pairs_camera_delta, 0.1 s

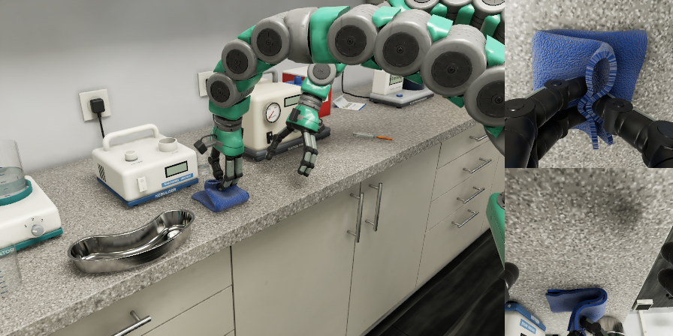R 88 -16 1048, -36 93 6, 64 30 -71, 110, tips 0 -64 146, 12 63 147, -12 63 147. L -70 31 952, -11 83 54, -64 -48 60, 0, tips 0 9 146, 12 -6 148, -12 -6 147. Camera 473, -2 -91 -41

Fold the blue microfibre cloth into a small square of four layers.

R: position x=+0 y=+0 z=+0 grip=+1 index index_x=+0 index_y=+0 index_z=+0 middle middle_x=+0 middle_y=+0 middle_z=+0 | L: position x=-7 y=+1 z=+12 rotation rx=-1.5 ry=+0.5 rz=-0.9 thumb thumb_x=+0 thumb_y=-26 thumb_z=-14 index index_x=+0 index_y=+23 index_z=-12 middle middle_x=+0 middle_y=+18 middle_z=-9
